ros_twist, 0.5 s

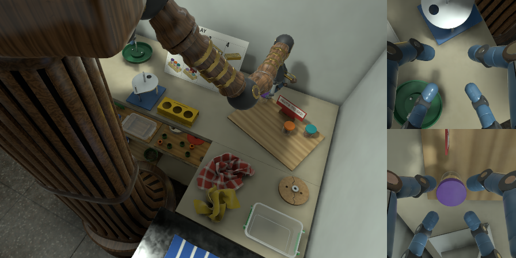R 515 -688 97, -1 1 -100, -17 99 1, 67, tips 0 -43 179, 43 0 178, 0 43 179, -44 0 179. L 538 66 239, -30 -31 -90, -95 3 31, 72, tips 0 46 179, 46 0 179, 0 -45 179, -46 0 178. Base. Camera -476 -468 1099, 55 8 -83, 19 -98 3

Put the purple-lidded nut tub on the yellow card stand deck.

right_twist: {linear: {x: 0.000, y: 0.000, z: -0.051}, angular: {x: 0.00, y: 0.00, z: 0.00}}
right_gripper: {position: 0.067}
right_thumb: {thumb_x: 0.000, thumb_y: 0.000, thumb_z: 0.000}
right_index: {index_x: 0.000, index_y: 0.000, index_z: 0.000}
right_middle: {middle_x: 0.000, middle_y: 0.000, middle_z: 0.000}
right_ring: {ring_x: 0.000, ring_y: 0.000, ring_z: 0.000}
left_twist: {linear: {x: 0.000, y: 0.000, z: 0.000}, angular: {x: 0.00, y: 0.00, z: 0.00}}
left_gripper: {position: 0.072}
left_thumb: {thumb_x: 0.000, thumb_y: 0.000, thumb_z: 0.000}
left_index: {index_x: 0.000, index_y: 0.000, index_z: 0.000}
left_middle: {middle_x: 0.000, middle_y: 0.000, middle_z: 0.000}
left_ring: {ring_x: 0.000, ring_y: 0.000, ring_z: 0.000}
cmd_vel: {linear: {x: 0.000, y: 0.000}, angular: {z: 0.000}}
